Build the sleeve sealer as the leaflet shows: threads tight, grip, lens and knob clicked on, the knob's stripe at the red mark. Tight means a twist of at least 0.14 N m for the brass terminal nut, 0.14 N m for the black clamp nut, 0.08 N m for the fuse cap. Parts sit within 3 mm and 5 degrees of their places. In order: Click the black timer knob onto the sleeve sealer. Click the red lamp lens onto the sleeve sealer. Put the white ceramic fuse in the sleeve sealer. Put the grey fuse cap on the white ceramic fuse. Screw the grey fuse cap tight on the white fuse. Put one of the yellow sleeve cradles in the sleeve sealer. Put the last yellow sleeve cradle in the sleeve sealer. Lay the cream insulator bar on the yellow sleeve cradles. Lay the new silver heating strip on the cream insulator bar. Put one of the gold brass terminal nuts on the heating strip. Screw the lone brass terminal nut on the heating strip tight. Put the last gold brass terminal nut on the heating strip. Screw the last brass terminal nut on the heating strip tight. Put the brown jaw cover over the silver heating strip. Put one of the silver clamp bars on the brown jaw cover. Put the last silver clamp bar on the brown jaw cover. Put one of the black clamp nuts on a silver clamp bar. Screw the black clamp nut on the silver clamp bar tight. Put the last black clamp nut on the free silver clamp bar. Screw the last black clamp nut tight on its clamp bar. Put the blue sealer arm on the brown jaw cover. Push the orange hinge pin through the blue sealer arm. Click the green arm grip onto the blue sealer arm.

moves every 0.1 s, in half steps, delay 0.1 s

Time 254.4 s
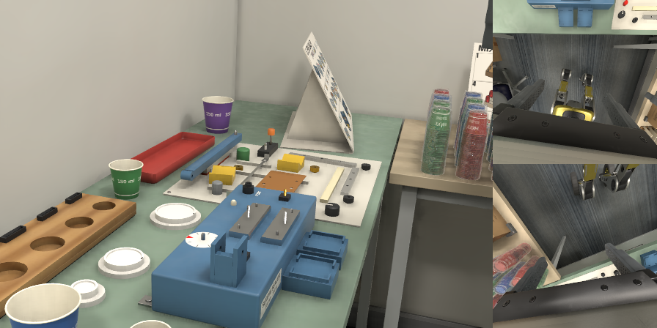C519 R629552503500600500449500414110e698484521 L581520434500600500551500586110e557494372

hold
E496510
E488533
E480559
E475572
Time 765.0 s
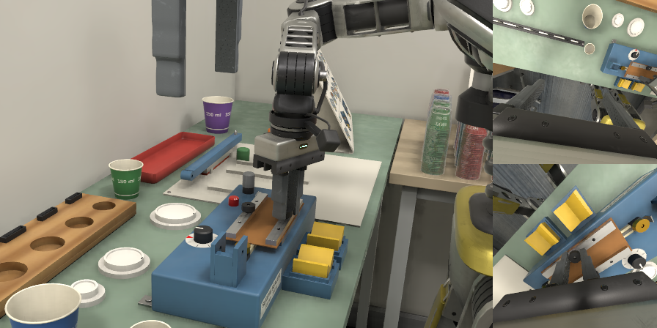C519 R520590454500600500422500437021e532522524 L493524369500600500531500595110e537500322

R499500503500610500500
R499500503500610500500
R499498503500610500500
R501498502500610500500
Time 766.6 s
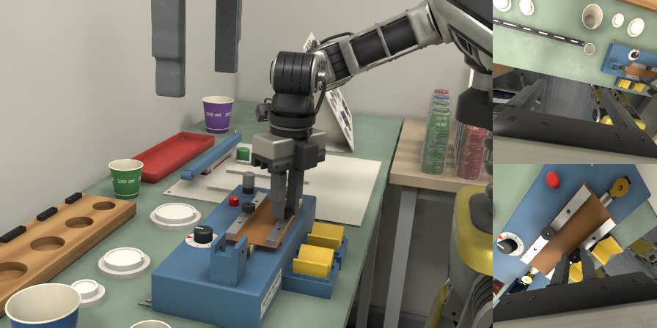C519 R519591454499600499588501548021e541545523 L493524369500600500531500595110e537500322

R504500500500564500500
R504500500502524499500
hold
R504500498499498498500
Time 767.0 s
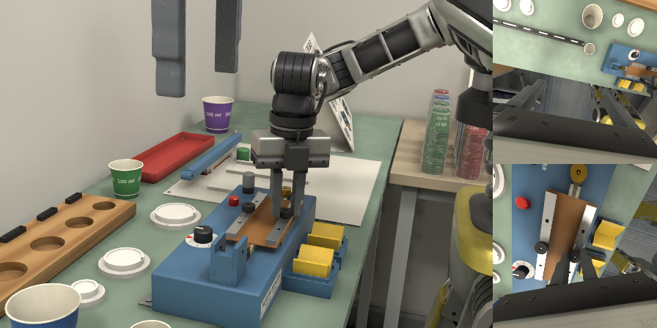C519 R519591454499600500598501520021e542547522 L493524369500600500531500595110e537500322

hold
R504500498499498498508
hold
R502500499
hold
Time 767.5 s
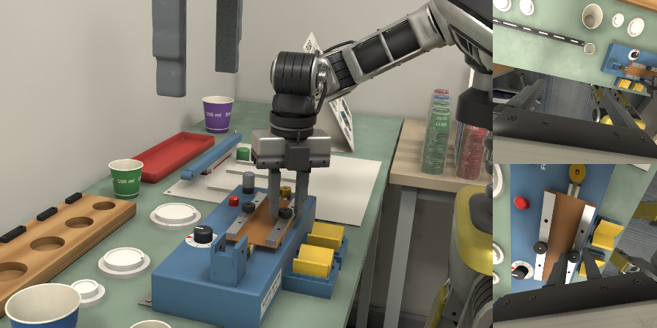C519 R520591454500600500598500520029e543548522 L493524369500600500531500595110e537500322

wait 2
R500500500500492500500
R500500500500458500500
R500500500500422500500
R498498501500402500500
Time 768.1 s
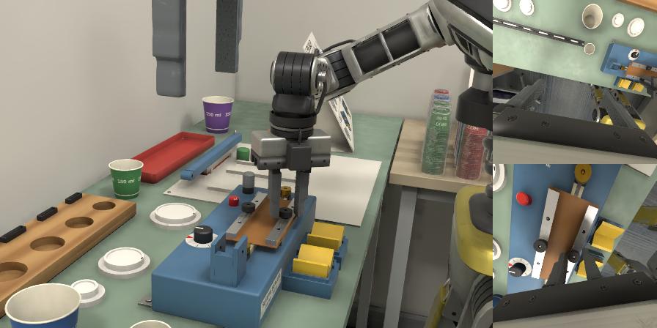C519 R520591454500600499594500533029e542546522 L493524369500600500531500595110e537500322

R498498501500398500500
R500500500500398500500
R500500500500398500500
R500500500500398500500
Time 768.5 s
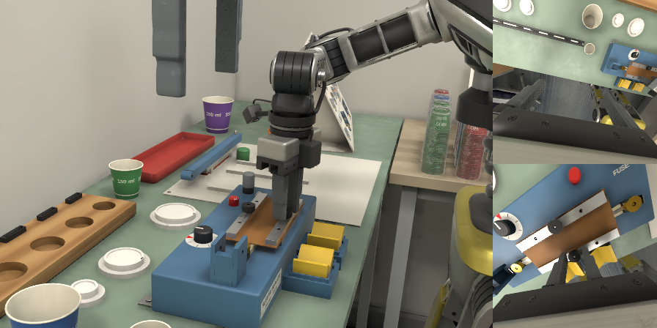C519 R520590454500600500548500587029e539540524 L493524369500600500531500595110e537500322

R499500498500398500500
R499500498500400500500
R499500498500400500500
R500500500500398500500
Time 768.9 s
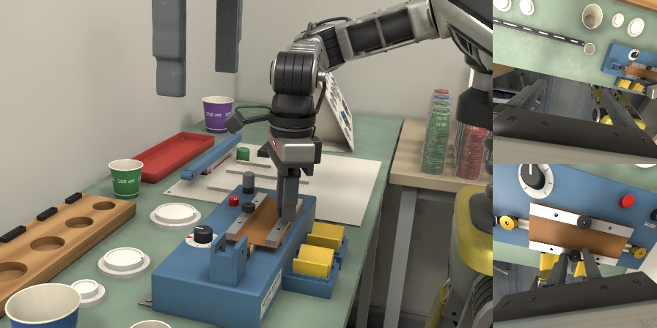C519 R520590454500600500476500597029e536535524 L493524369500600500531500595110e537500322

R500500500499398498500
R500500500499398498500
R500498500498398501500
R500498500498398501500
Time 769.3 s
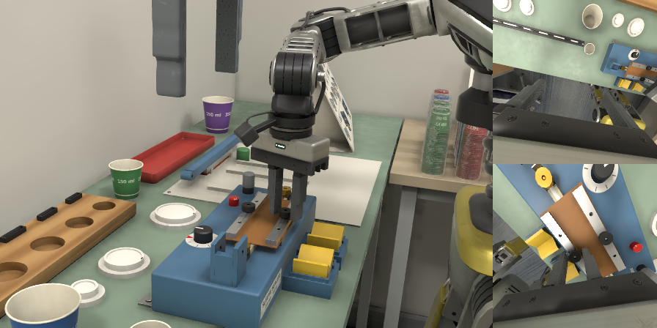C519 R520591454501600500417500555029e535530524 L493524369500600500531500595110e537500322

R500500500500398500500
R500502500500398500500
R500500500500398500500
R500500500500398500500
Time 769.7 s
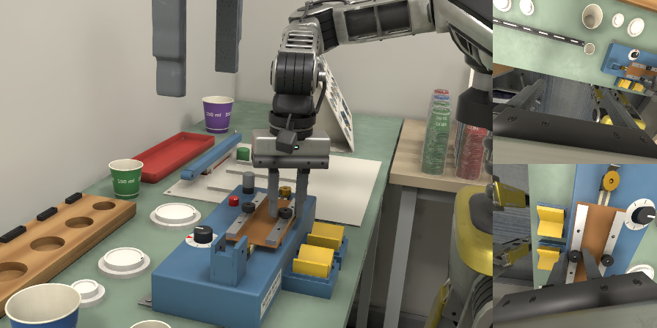C519 R520591454500600500401500483029e533525524 L493524369500600500531500595110e537500322

R500500500500398500500
R501500502500400500500
R503500501500400500500
R500500500500398500500
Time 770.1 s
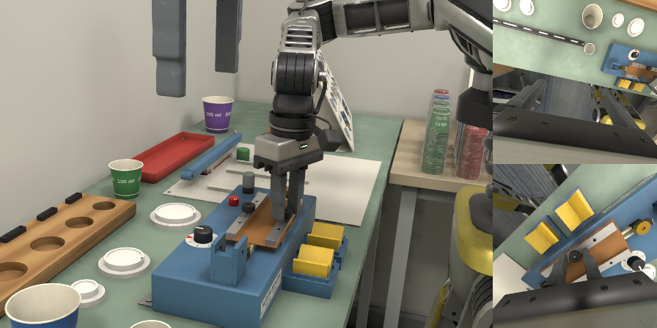C519 R520591454500600500446500416029e532521524 L493524369500600500531500595110e537500322

R500500500500398500500
R500500500500398500500
R500500500500398500500
R500500500500398500500
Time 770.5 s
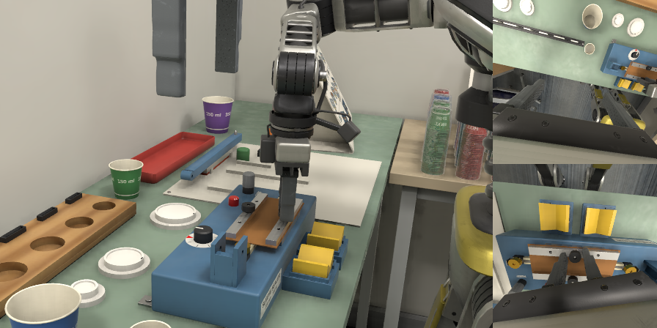C519 R520591454500600500509500400029e532518523 L493524369500600500531500595110e537500322

R500498500500406500500
R500498500502440499500
R500500500500476500500
hold
